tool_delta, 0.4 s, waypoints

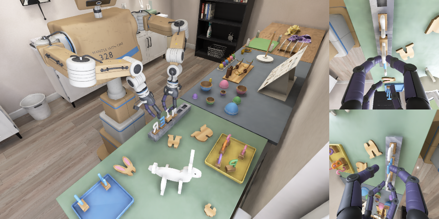R -62 632 663, 34 94 -5, -71 29 65, 23, tips 0 -20 146, 0 20 147. L 3 657 739, -16 97 -20, 76 0 -65, 6, tips 0 11 146, 0 -12 147. Base. Camera 1547, -2 66 75, 100 2 0

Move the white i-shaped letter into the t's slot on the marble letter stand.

R492500501500500500501t500499500i500500500 L501500499500500500494t500494498i500509497 B500499500
